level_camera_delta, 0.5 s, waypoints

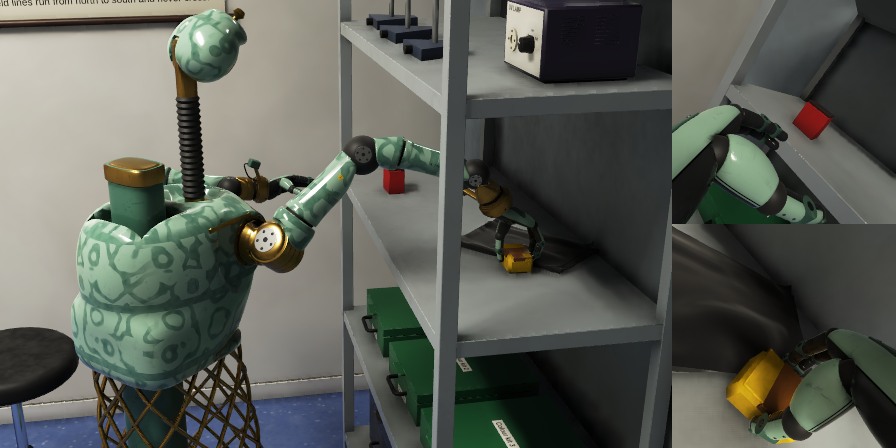R 345 639 1562, 0 100 1, 99 0 15, 44, tips 13 8 104, 18 64 105, 4 65 105. L -60 629 1961, 93 18 -32, -32 0 -95, 69, tips 12 2 105, 17 -80 106, 3 -80 105. Camera 665, 0 34 94, 100 1 0

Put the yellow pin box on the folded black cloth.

R500460499500500500485t502521497i499488497m500493498 L500500500500500500501t500500500i500499500m500500500
